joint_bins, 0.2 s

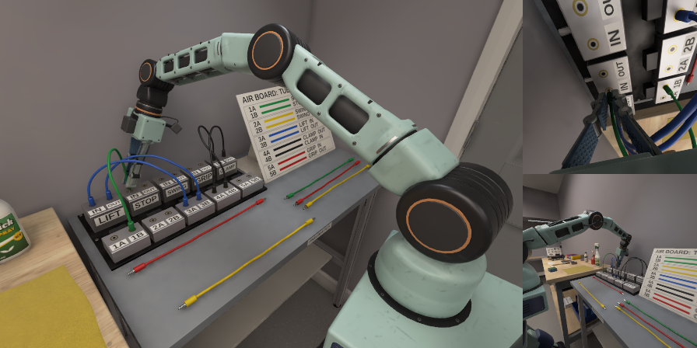R joints 10 62 24 50 4 66 -85, 712 117 97, 5 42 -91, -100 10 -1, 11. Torso joints 369. Base. Camera 42 395 518, 53 -67 -52, -77 -64 4

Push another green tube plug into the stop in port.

128 128 128 129 128 127 128 0 128 128 128 128
